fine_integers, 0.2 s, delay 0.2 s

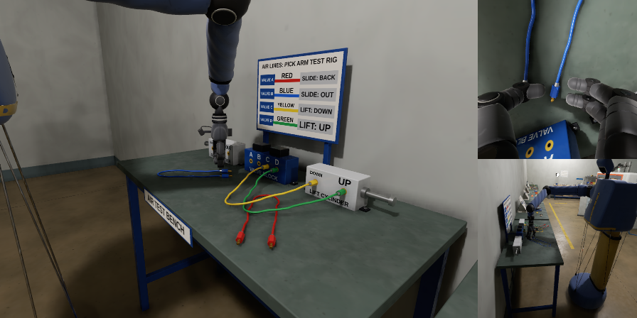R 792 -145 34, 1 2 -100, 52 85 2, 35, tips 0 -32 158, 15 26 160, -15 26 160. Base. Camera 201 -1026 336, 60 76 -25, 79 -62 0
79223,-14461,3363,8523,30215,288,3534,0,-3151,15798,1517,2625,15994,-1517,2641,16001,0,0,0

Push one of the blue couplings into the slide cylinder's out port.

79922,-14997,3217,8567,30229,125,2845,0,-2658,15776,1517,2377,15945,-1517,2399,15962,7,8,0
